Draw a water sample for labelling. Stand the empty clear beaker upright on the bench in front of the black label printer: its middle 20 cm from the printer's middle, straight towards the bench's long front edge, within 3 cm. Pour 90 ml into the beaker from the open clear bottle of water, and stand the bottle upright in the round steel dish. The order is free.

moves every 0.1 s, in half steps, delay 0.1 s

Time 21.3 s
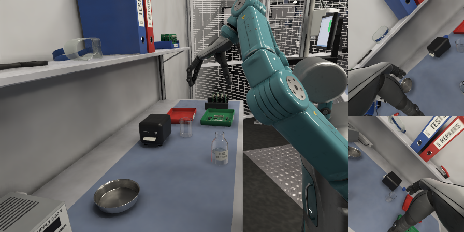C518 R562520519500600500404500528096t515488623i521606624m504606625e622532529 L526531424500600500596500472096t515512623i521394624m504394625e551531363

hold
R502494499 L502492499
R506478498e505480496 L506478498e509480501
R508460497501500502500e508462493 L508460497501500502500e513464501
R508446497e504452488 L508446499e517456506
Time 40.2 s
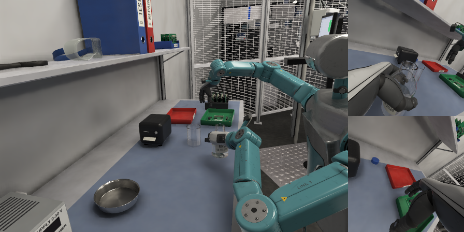C518 R538582549500600500465500594083t515498624i521595625m504596625e618543541 L543600468526550583596500470047t515484624i521424624m504419625e542599353

L465474526488496519500e480460533
L454478532486494525500e482458543
L446484539484492527500e486462550
L441490543483490530500e490464553
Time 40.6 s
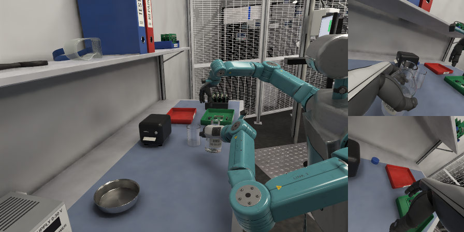C518 R538582549500600500465500594083t515498624i521595625m504596625e618543541 L534596474515559579596511473047t515484624i521424624m504419625e539591361

L441494543482490532500e495468555
L441498543482490532500e497470555
L441498543482490532500e501470555
L439498544482490532500e504472558
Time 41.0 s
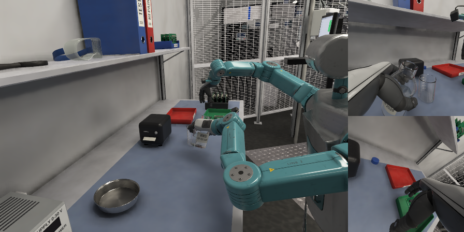C518 R538582549500600500465500594083t515498624i521595625m504596625e618543541 L521596483495570571593529477047t515484624i521424624m504419625e538585373

L439498544482490532500e509474559
L441500543482490532500e511478560
L443500542482492532500e515478565
L447500541482492532500e519478563
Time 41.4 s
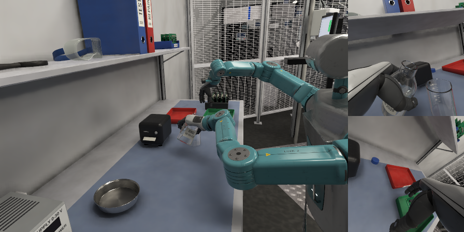C518 R538582549500600500465500594083t515498624i521595625m504596625e618543541 L508597492474575561586547478047t516484624i520424624m504419625e541580385

L454498538482492532500
L468498533482494532500
L483498528479496531500
L493498522479496531500
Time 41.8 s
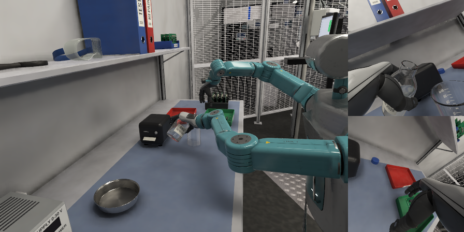C518 R538582549500600500465500594083t515498624i521595625m504596625e618543541 L499597499455574550574562475047t516484624i520424624m504419625e546577397

L504498516479498529500
L510498511480500527500
L512498508482500521500
L511498507487500517500
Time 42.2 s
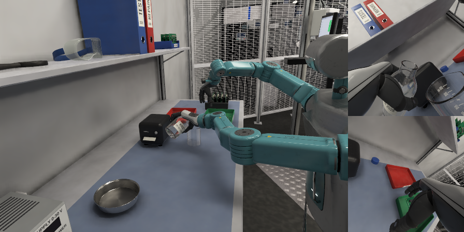C518 R538582549500600500465500594083t515498624i521595625m504596625e618543541 L499597502440570539561571466047t516484624i520424624m504419625e549576402

L508498505490500512500e508506510
L505498502493500509500t500471494i500515498e505510507
hold
L503498501498500501500
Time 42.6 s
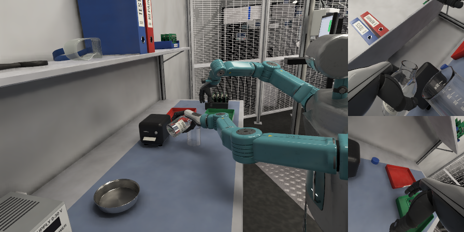C518 R538582549500600500465500594083t515498624i521595625m504596625e618543541 L500597503434567534555574461047t516484624i521424624m504419625e550577403

L502498499
L502498499
hold
hold
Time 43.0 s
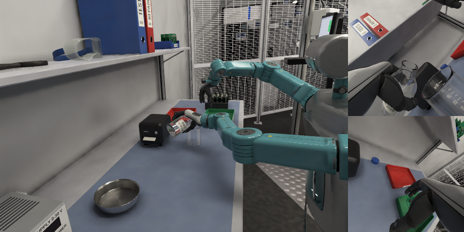C518 R538582549500600500465500594083t515498624i521595625m504596625e618543541 L500597503434567534555574461047t516484624i521424624m504419625e550577403

hold
hold
hold
hold
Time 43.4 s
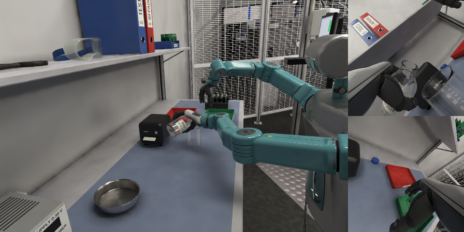C518 R538582549500600500465500594083t515498624i521595625m504596625e618543541 L500597503434567534555574461047t516484624i521424624m504419625e550577403

hold
hold
L500498500495500508500
L500496500487500516500
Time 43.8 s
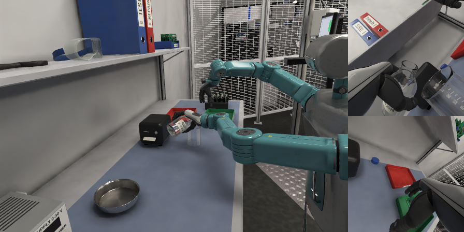C518 R538582549500600500465500594083t515498624i521595625m504596625e618543541 L500597503434567534555574461047t516484624i521424624m504419625e550577404

L502494499484500519500e504504505
L502494499485500518500
L502496499490500514500
L500496500493500509500
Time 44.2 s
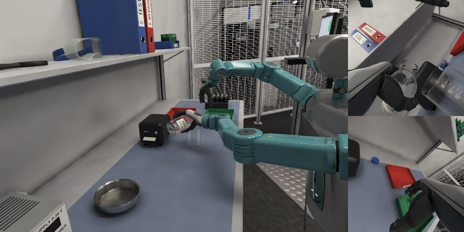C518 R538582549500600500465500594083t515498624i521595625m504596625e618543541 L500596503425561527545576453047t516484624i521424624m504419625e551578405

L502498499494500507500
L502498499496500506500
L503496501496500506500e503510501
L501496502495500504500e504514500
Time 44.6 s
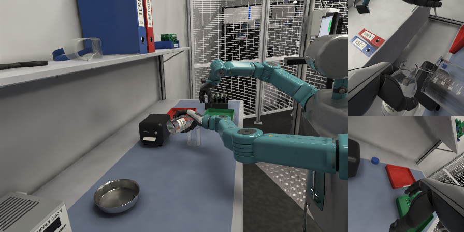C518 R538582549500600500465500594083t515498624i521595625m504596625e618543541 L500596503423558525542577451047t516484624i521424624m504419625e551578405

L500498500495500504500e504512500
L502496499496500506500e503508501
L503498501496500506500
L503498501
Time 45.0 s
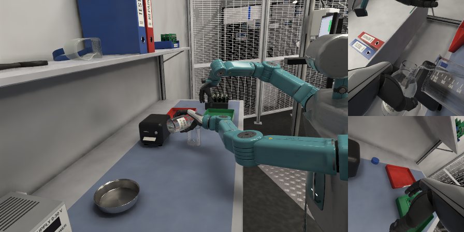C518 R538582549500600500465500594083t515498624i521595625m504596625e618543541 L500595503420556523538576448047t516484624i521424624m504419625e552581405

L500496500497500503500
L502496499497500503500
L502498499497500503500
L503498501497500503500
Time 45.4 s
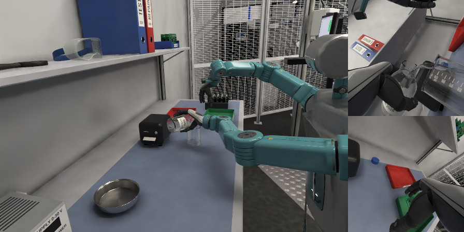C518 R538582549500600500465500594083t515498624i521595625m504596625e618543541 L500595503419554522537576447047t516484624i521424624m504419625e552580405

hold
L500496500499500503500
hold
hold
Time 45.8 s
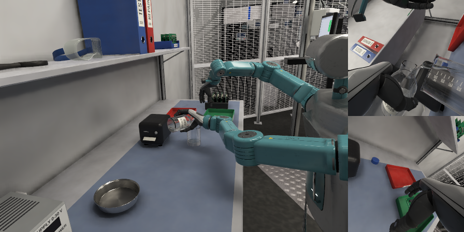C518 R538582549500600500465500594083t515498624i521595625m504596625e618543541 L500595503418553522535576446047t516484624i521424624m504419625e553580406

hold
hold
hold
hold
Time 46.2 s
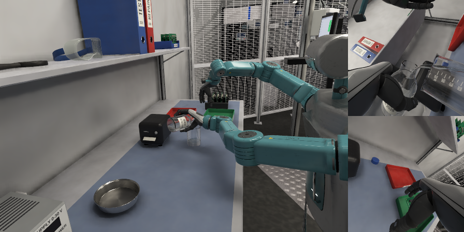C518 R538582549500600500465500594083t515498624i521595625m504596625e618543541 L500595503418553522535576446047t516484624i521424624m504419625e553580406

hold
hold
Lt499471494m500514496
L502498499498500501500
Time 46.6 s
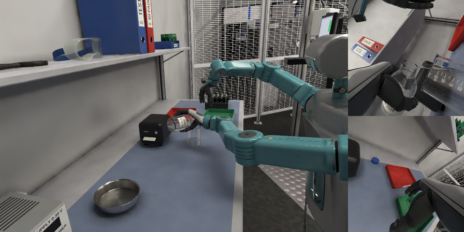C518 R538582549500600500465500594083t515498624i521595625m504596625e618543541 L500595503418553522535576446047t516484624i521424624m504419625e553580406

hold
L502498499499500503500
L500498500497500503500
hold
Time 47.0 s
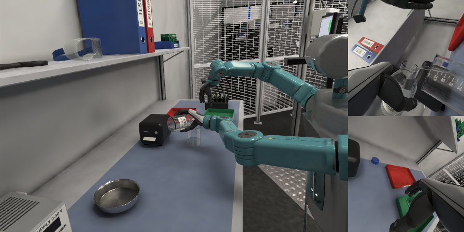C518 R538582549500600500465500594083t515498624i521595625m504596625e618543541 L500594503417552521534576445047t514484624i521424624m504419625e553580406

hold
Lt502471494
hold
hold
